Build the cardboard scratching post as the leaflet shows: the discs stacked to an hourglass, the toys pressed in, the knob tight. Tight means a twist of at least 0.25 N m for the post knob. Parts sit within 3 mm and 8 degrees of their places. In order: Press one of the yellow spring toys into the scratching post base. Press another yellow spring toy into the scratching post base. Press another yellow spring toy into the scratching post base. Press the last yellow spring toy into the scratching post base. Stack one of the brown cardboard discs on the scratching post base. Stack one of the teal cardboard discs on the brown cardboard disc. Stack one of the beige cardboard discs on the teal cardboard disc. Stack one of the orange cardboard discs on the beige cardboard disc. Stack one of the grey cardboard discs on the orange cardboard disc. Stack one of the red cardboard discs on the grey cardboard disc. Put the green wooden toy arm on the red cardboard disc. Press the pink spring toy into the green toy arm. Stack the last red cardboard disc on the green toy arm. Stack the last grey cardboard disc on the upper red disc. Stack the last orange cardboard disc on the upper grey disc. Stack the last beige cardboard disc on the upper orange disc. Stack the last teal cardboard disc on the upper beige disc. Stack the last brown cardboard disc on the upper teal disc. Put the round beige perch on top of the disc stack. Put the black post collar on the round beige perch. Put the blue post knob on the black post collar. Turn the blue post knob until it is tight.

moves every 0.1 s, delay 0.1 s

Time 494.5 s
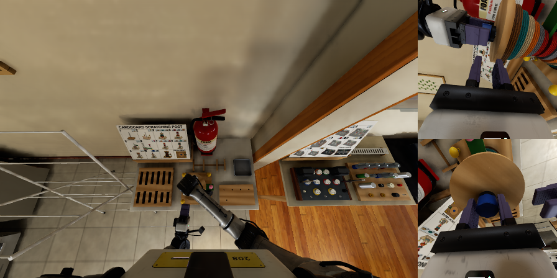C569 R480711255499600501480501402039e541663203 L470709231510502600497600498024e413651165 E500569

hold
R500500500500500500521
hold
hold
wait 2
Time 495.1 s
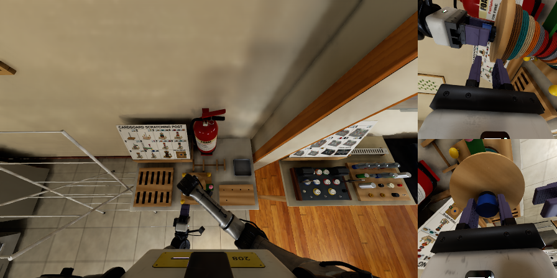C569 R480711255500600501479501402046e541663203 L470709231510502600497600498024e413651165 E500569

hold
hold
hold
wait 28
Re506501507
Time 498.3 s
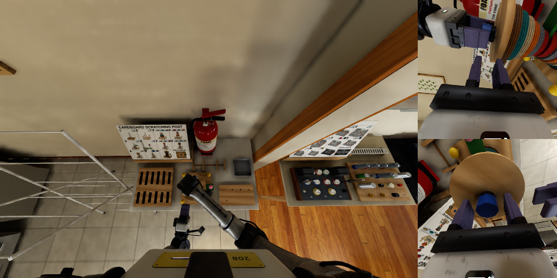C569 R480711255500600501479501402060e541663203 L470709231510502600497600498024e413651165 E500569

Re515502520
Re521502530
Re522500534
R500500500e520498535
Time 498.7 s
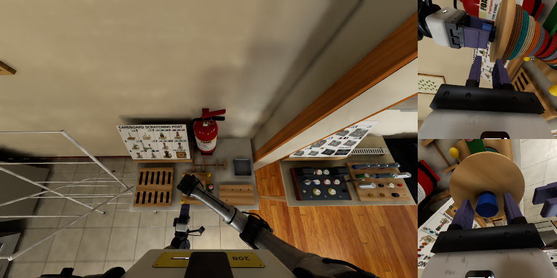C569 R480711255500600502479502402060e548663214 L470709231510502600497600498024e413651165 E500569

Re518495536
Re516494535
hold
Re504498508
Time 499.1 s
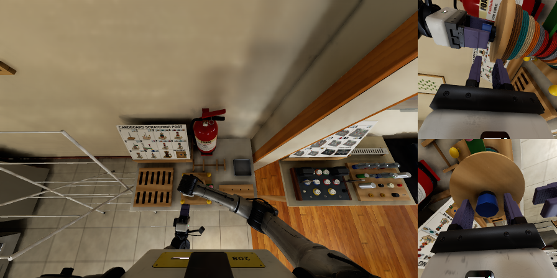C569 R480711256500600502479502402060e555661226 L470709231510502600497600498024e413651165 E500569

hold
hold
hold
R500500500500497500500
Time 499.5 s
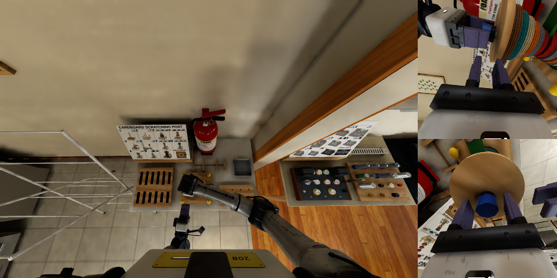C569 R480711255500600501479501402060e555661227 L470709231510502600497600498024e413651165 E500569

R500500500500486500500
R501500501500475500500
R501500501500470500500
R501500500500468500500
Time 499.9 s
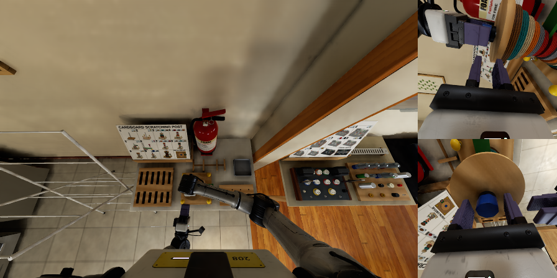C569 R480711256499600501510502401060e556660232 L470709231510502600497600498024e413651165 E500569

R500500500500469500500
R500500500500469500500
R500500500499469500500
R501500500499469500500
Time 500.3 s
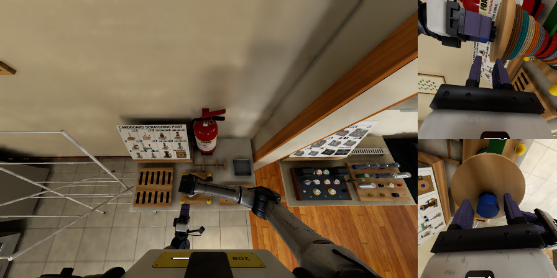C569 R479711256499600501554501416060e558657239 L470709231510502600497600498024e413651165 E500569

R501500500500469501500
R500500500500469501500
R500500500500469500500
R499500500500469500500
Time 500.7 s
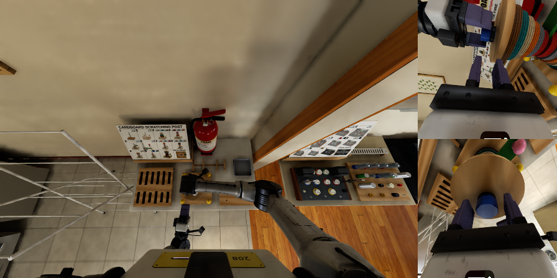C569 R479711257498600500586502449060e559654246 L470709231510502600497600498024e413651165 E500569

R500500500500469500500
R500500500500469500500
R500500500499469500500
R500499499499470500500
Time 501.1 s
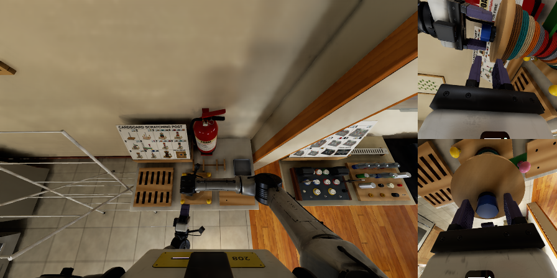C569 R478712257498600499600502494060e559650252 L470709231510502600497600498024e413651165 E500569

R500499500500470500500
R500500500500469500500
R500500500500469500500
R500500500500469500500
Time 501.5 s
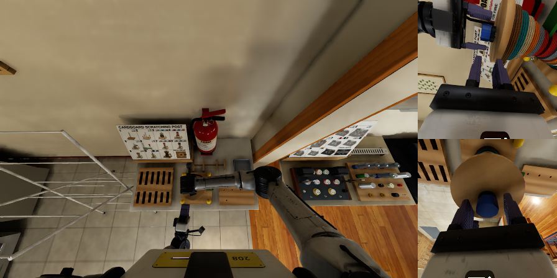C569 R478711256499600498592502539060e559646258 L470709231510502600497600498024e413651165 E500569

R500500500500469500500
R499500500500469500500
R499500500500469500500
R500500500499469500500
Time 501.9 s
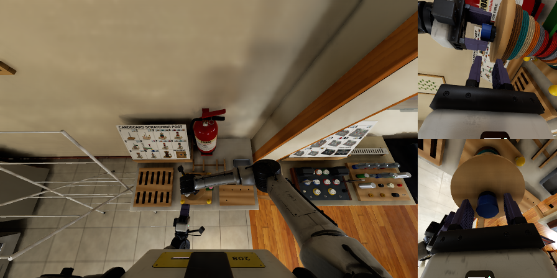C569 R477711256500600498565502576060e557642264 L470709231510502600497600498024e413651165 E500569

R501500500499469500500
R500499501500469500500
R500500500500472500500
R500500500500483500500
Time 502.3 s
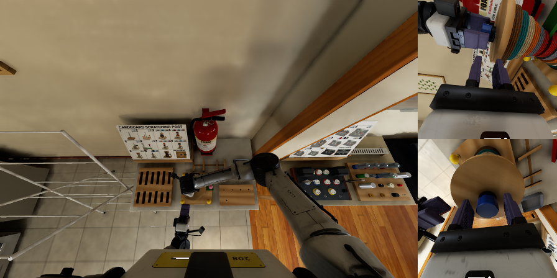C569 R477711255501600498525502597060e555637269 L470709231510502600497600498024e413651165 E500569

hold
hold
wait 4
R500500500500500500496
hold
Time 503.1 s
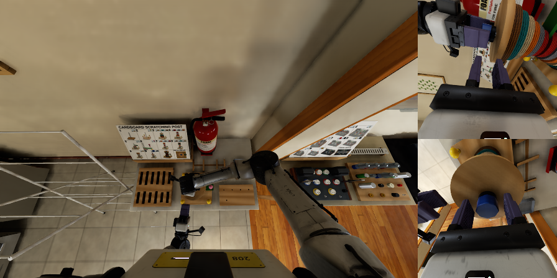C569 R477711255501600498520502598060e555636269 L470709231510502600497600498024e413651165 E500569

hold
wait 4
R500500500500500500496
R500500500500500500496
R500500500500500500496
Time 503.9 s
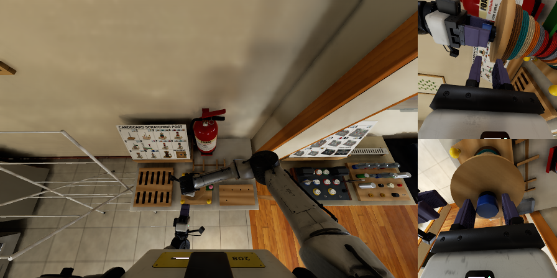C569 R477711255501600498520502598052e555636269 L470709231510502600497600498024e413651165 E500569

R500500500500500500496
R500500500500500500496
R500500500500500500496
R500500500500500500496
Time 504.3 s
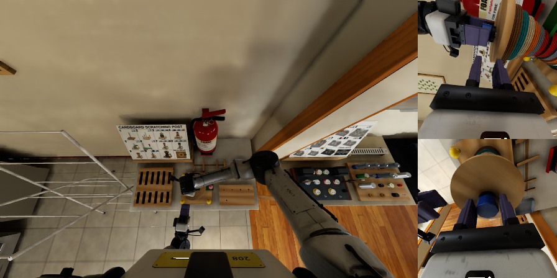C569 R477711255501600498520502598044e555636269 L470709231510502600497600498024e413651165 E500569

R500500500500500500496
R500500500500500500496
R500500500500500500496
hold
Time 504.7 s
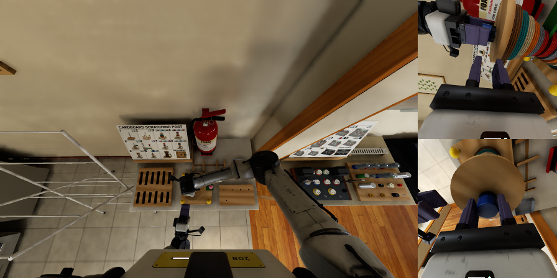C569 R477711255501600498521502598039e555636269 L470709231510502600497600498024e413651165 E500569

R500500500500500500496
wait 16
R500500500500504500500
R500500500500518500500
R500500500500533500500
R500500500500539500500
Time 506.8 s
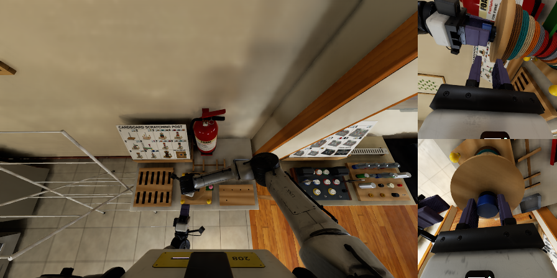C569 R477711255500600498545502589039e556640266 L470709231510502600497600498024e413651165 E500569

R500500500500540500500
R500500500500540500500
R500500500500540500500
R500500501500540500500
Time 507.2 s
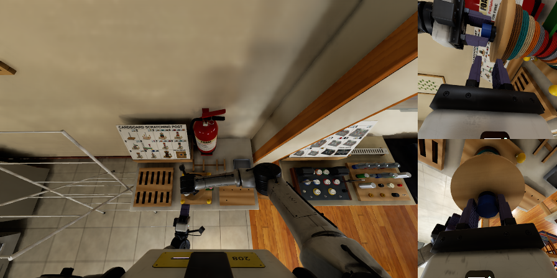C569 R478711256499600498587502549039e559647257 L470709231510502600497600498024e413651165 E500569

R500500501500540500500
R500500501500540500500
R500500501500540500500
R500500501500540500500
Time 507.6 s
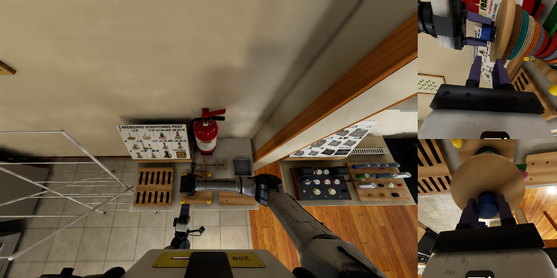C569 R478711257498600499600502491039e559653247 L470709230510502600497600498024e413651165 E500569

R500500501500540500500
R500500501500540500500
R500500501500540500500
R500500501500540499500
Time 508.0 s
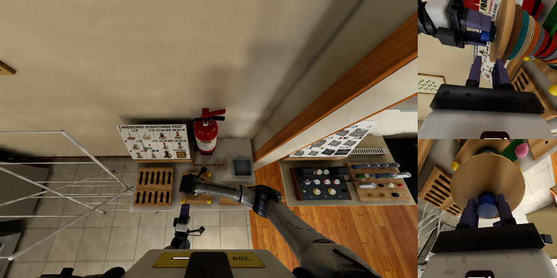C569 R479712257498600500577502437039e558658236 L470709230510502600497600498024e413651165 E500569

R500500501500540499500
R500500501500540500500
R500500501500540500500
R500500501500540500500
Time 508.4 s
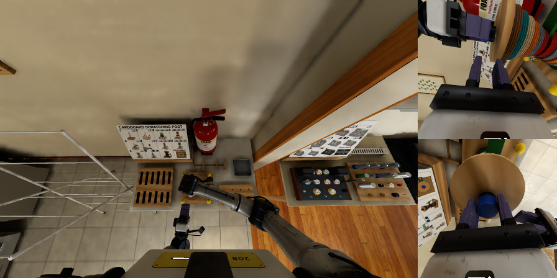C569 R480712256499600501528502404039e554662224 L470709230510502600497600498024e413651165 E500569

R500500501500540500500
R500500500500536500500
R500500500500522500500
hold
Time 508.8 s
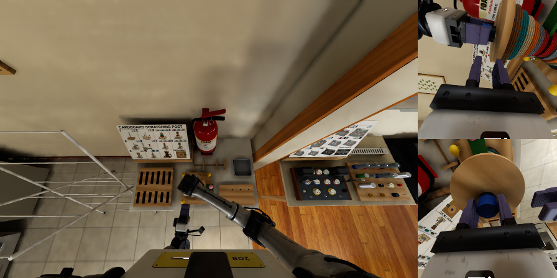C569 R480712255499600502480502402039e549663214 L470709231510502600497600498024e413651165 E500569

hold
R500500500500500500521
hold
hold
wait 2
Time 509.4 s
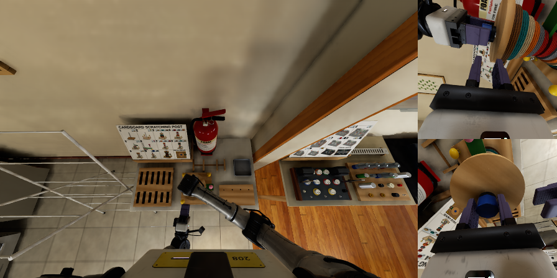C569 R480712255499600502479502402044e549663213 L470709231510502600497600498024e413651165 E500569

hold
hold
hold
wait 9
R500500500500497500500
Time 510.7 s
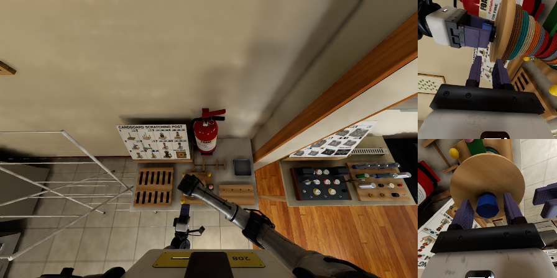C569 R480712255499600502479502402060e549663213 L470709231510502600497600498024e413651165 E500569

R500500500500486500500
R500500501500475500500
R500500501500470500500
R500500500500469500500
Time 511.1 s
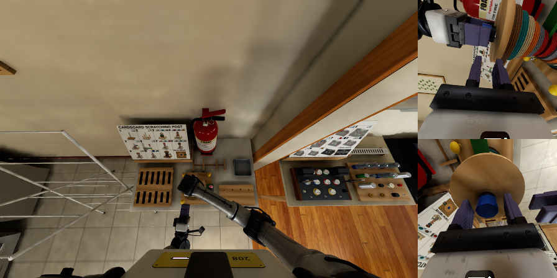C569 R480712256499600502504502400060e551663218 L470709231510502600497600498024e413651165 E500569

R501500499500469500500
R500500500500468500500
R500500500499469500500
R500500500499469501500
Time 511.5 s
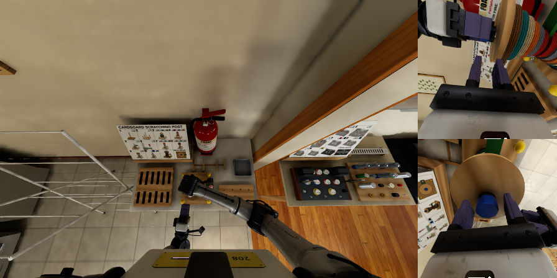C569 R480712256499600501554502416060e555661226 L470709231510502600497600498024e413651165 E500569

R500500500500469501500
R500500501500469500500
R500500501500469500500
R499500500500469500500
